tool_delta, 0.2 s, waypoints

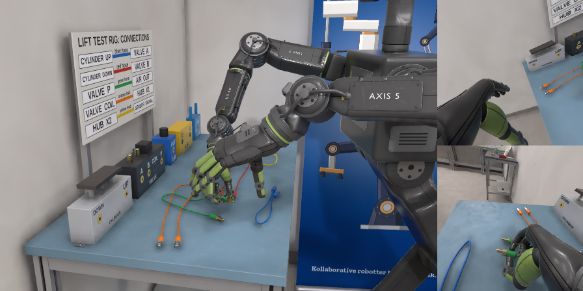R 16 459 989, 34 90 -26, -62 0 -79, 2, tips 18 34 106, 18 58 107, 6 44 66, -10 41 60, -21 40 54. L 19 283 676, -13 97 21, 99 14 -1, 96, tips 15 12 123, 21 -106 124, 4 -106 125, -13 -107 122, -28 -104 102. Base. Camera 487, 0 29 96, 100 0 0

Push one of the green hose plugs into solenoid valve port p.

R497495489497500512498t501509496i502492496m500500497r500501498l500501498 L500500500 B500500500
